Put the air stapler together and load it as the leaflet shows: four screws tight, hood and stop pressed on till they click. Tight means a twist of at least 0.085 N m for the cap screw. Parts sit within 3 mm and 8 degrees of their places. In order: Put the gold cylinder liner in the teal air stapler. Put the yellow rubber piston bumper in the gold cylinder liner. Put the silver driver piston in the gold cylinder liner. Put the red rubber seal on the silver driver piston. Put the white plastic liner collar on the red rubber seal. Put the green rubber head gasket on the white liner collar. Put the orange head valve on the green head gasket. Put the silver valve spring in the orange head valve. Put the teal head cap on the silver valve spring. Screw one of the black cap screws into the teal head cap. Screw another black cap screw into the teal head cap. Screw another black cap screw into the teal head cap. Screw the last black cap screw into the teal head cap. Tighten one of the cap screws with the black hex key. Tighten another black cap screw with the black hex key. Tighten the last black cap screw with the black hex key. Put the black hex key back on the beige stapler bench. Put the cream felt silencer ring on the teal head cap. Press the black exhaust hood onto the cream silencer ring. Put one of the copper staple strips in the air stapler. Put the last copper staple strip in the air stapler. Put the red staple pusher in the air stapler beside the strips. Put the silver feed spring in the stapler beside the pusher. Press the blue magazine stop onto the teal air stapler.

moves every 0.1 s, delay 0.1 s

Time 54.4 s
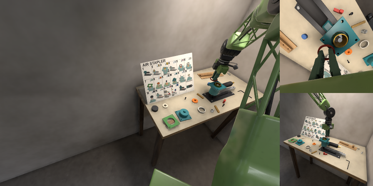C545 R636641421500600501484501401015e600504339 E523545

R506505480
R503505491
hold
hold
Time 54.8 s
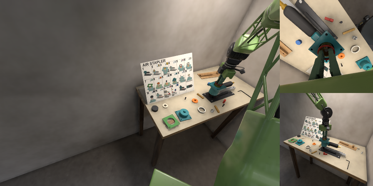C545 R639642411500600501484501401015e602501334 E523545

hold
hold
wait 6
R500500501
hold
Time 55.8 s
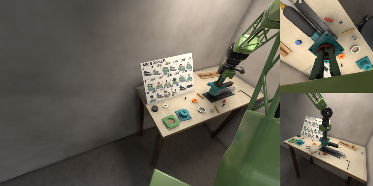C545 R639642411500600500484500401015e602501334 E523545

R500500500
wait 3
R500501500
R500503500
R500504500
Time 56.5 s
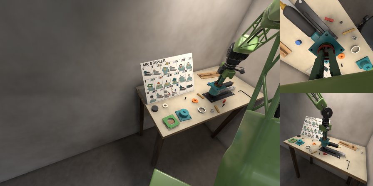C545 R639643411500600500484500401015e602501334 E523545

R500503500
hold
R500501500
hold
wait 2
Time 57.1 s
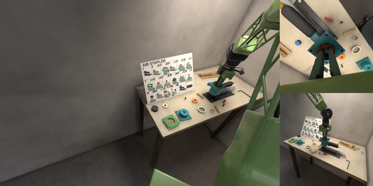C545 R639644411500600500484500401015e602501335 E523545

R500500500500500500493
hold
hold
hold
hold
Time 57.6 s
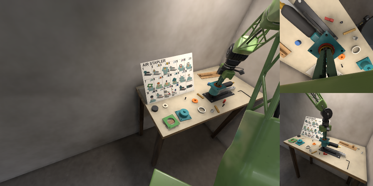C545 R639644411500600500484500401005e602501335 E523545

hold
R499496499
R498492497
R491488491500500500505
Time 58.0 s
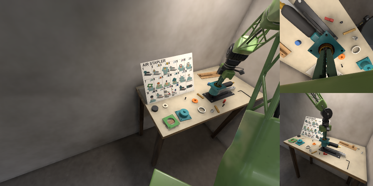C545 R638643411500600500484500401005e602501334 E523545

R484488483500500500540
R475493472500500500540
R469503465500500500540
R467515463500500500533
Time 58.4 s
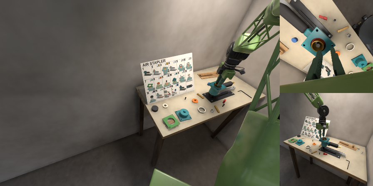C545 R632639404500600500484500401032e597495328 E523545

R469525465
R472534469
R474538471
R476539473
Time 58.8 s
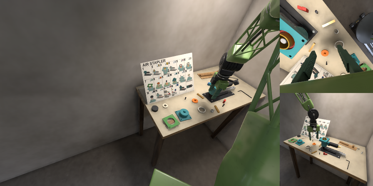C545 R619649389500600501484501401065e592492325 E523545

R479535476
R484525483
R490516489
R496507495
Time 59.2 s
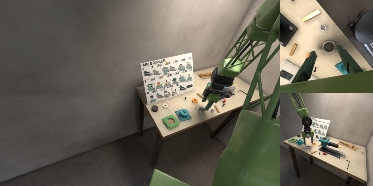C545 R610663379500600501484501401065e592496331 E523545

R499502498
hold
hold
hold
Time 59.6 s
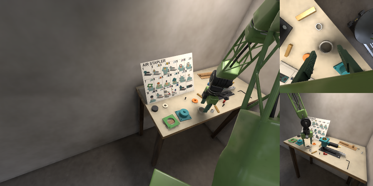C545 R609665378500600500484500401065e592497332 E523545

R500505500
R499510500
R499516501
R499519500
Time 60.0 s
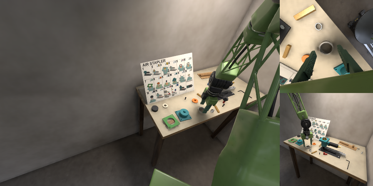C545 R608668378500600500484500401065e592498334 E523545

R500516500
R500509500
hold
hold
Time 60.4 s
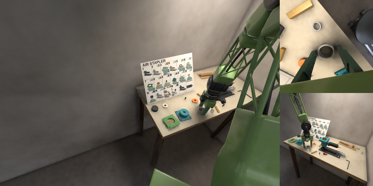C545 R608674378500600500484500401065e594502339 E523545

hold
R500500500500500500460
R500500500500500500460
R500500500500500500460
R500500500500500500460
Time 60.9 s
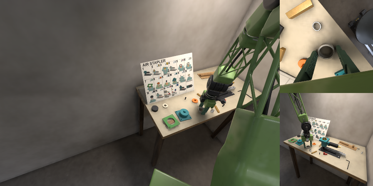C545 R608674378500600500484500401052e594502339 E523545

R500500500500500500490
R500500500500500500490
R500500500500500500490
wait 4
R500494500
R501487501
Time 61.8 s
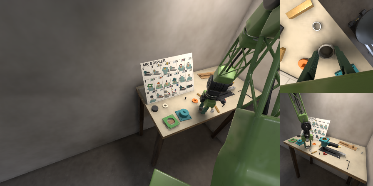C545 R608674378500600500484500401048e594502339 E523545

R506474507
R513464514
R520456522
R526454528
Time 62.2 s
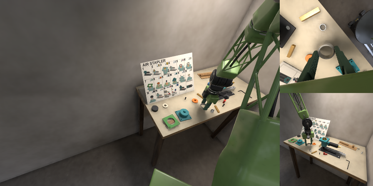C545 R611663381500600500484500401048e592497332 E523545

R529454531
R530456533
R533465537
R536476539
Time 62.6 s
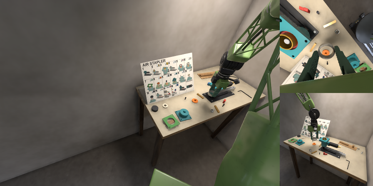C545 R623644394500600500484500401048e593492325 E523545

R534490537
R528500531
R518506520
R508506509
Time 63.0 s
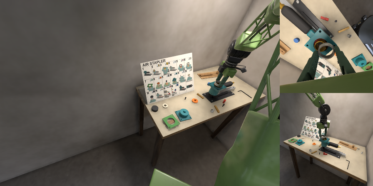C545 R636638408500600500484500401048e600498330 E523545

hold
hold
hold
R500500500
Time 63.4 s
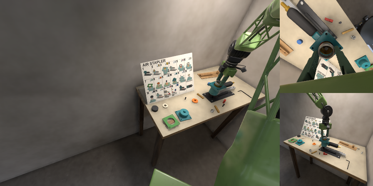C545 R639639411500600500484500401048e601499332 E523545

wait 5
R500500501
hold
R500500500
hold
hold
hold
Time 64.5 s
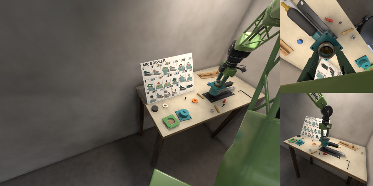C545 R639639411500600500484500401048e601499332 E523545

R500501500
R500503500
R500504500
R500504500
hold
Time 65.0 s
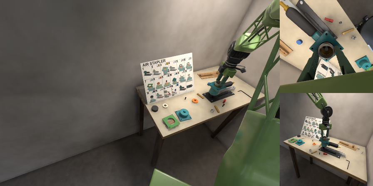C545 R639640411500600500484500401048e601500333 E523545

hold
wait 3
R500501500
R500503500
R500506500
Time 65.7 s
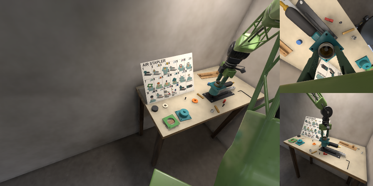C545 R639641411500600500484500401048e602500333 E523545

R500508500
R500507500
R500504500
R500502500
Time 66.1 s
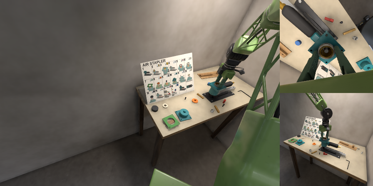C545 R639644411500600500484500401048e602501334 E523545

hold
hold
hold
R500500500500500500514
R500500500500500500507
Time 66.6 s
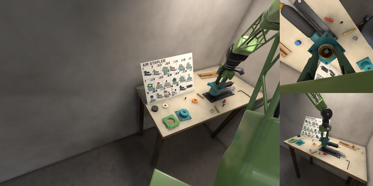C545 R639644411500600500484500401048e602502335 E523545

hold
hold
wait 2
R500496500
R500492500
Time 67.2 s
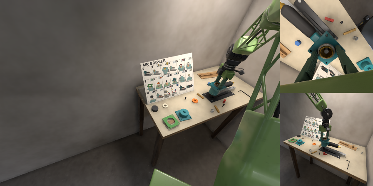C545 R639644411500600500484500401055e602502335 E523545

R500486500
R500482500
R500483500
R500487499
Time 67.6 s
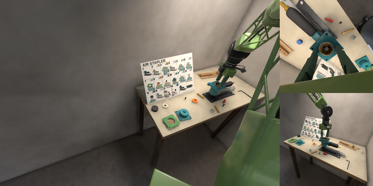C545 R639638411500600501484501401055e601499331 E523545

R500494500
hold
hold
hold
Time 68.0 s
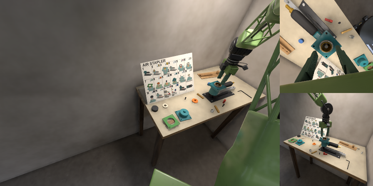C545 R639635411500600500484500401055e600498330 E523545

B499501500
B495506499
B487514498
B476524498
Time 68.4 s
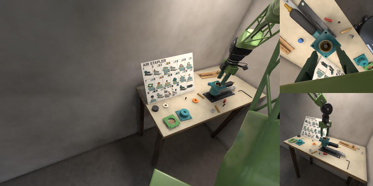C545 R639636411500600500484500401055e601498331 E523545

B467533497
B461539496
B457542496
B455544496
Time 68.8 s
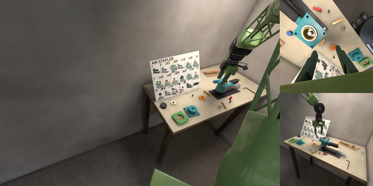C545 R639635411500600500484500401055e600498330 E523545

B457543496
B460539496
B466533497
B474525497
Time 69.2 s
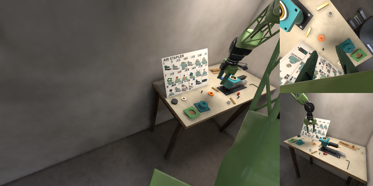C545 R639635411500600500484500401055e603498332 E523545

B483516498
hold
hold
hold
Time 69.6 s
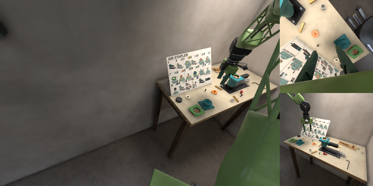C545 R639635411500600500484500401055e600498330 E523545

hold
hold
hold
R494504495500497500500
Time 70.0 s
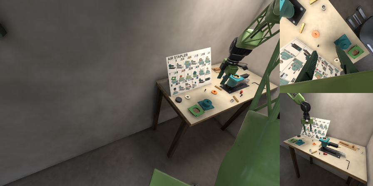C545 R639635411500600500484500401055e600498330 E523545

R487509489500494500540
R476516479500490500540
R466523471500486500540
R460527466500483499534
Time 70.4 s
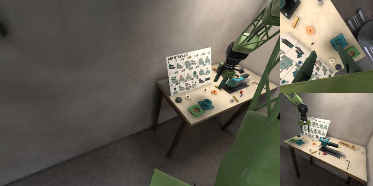C545 R631641404500600500495500400070e598497329 E523545

R458529465499481499500
R458529464499481500500
R459528464499482500500
R460527464500482500500
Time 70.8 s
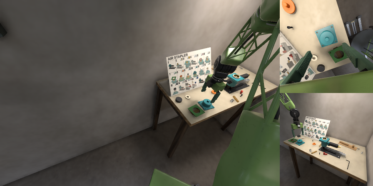C545 R613653389501600500523500403098e591494329 E523545

R462526468500483500500
R472519476499488500500
R482512485499493500500
R492505492500496500500
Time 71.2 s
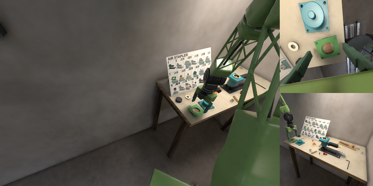C545 R599663377502600500544499410098e584494331 E523545

hold
R500500500
hold
hold
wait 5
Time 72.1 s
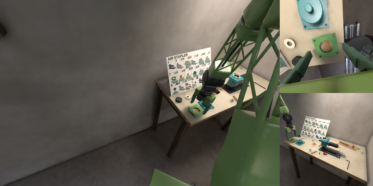C545 R598663376502600500545499411098e584494331 E523545

R500505501
R500510500500499501500
R500516500
R500519500
R499515500
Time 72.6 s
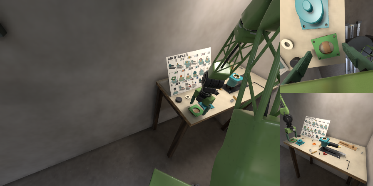C545 R598667376501600500546500411098e585497335 E523545

R499508500
R500503500
R500502500
hold
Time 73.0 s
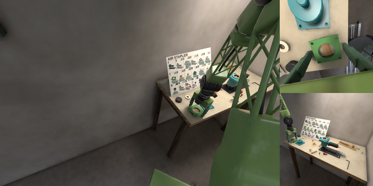C545 R598672377501600500546500411098e586500338 E523545

hold
hold
R500500500500500500470
hold
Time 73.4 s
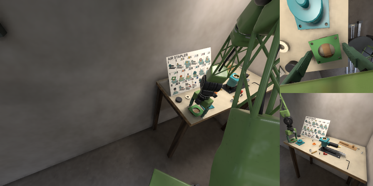C545 R598672376501600500546500411098e586500339 E523545

hold
hold
hold
hold
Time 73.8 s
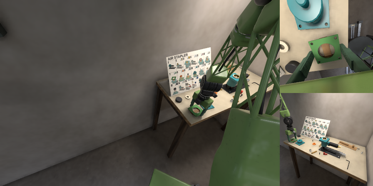C545 R598672376501600500546500411081e586500339 E523545

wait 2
R501495500
R503488502
R510479507
R520474514
R533473522500501501500
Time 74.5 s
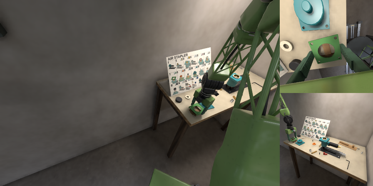C545 R600667378501600500546500411081e586497335 E523545

R543476528
R548480532500501500500
R549482534500501499500
R549483534500502499500
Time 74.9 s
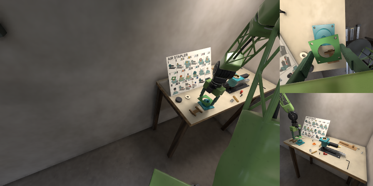C545 R619655390500600500544500410081e596497331 E523545

R550484534
R550483533
R550484534501501500500
R549484534501502500500
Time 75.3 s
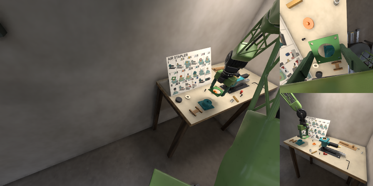C545 R638649403500600499543500410081e603501333 E523545

R550484534
R550484534500501499500
R550484533500501499500
R550487534500502499500
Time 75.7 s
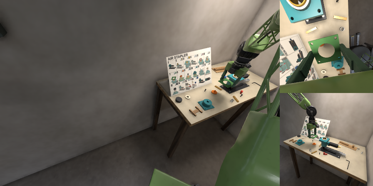C545 R659642417500600500541500409081e614508338 E523545

R549492533
R542500529501501500500
R534506523501501500500
R521508514
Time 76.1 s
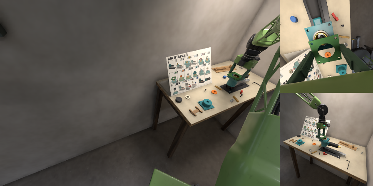C545 R679638431500600499539500408081e625520345 E523545

R508507507
R501503502
hold
hold
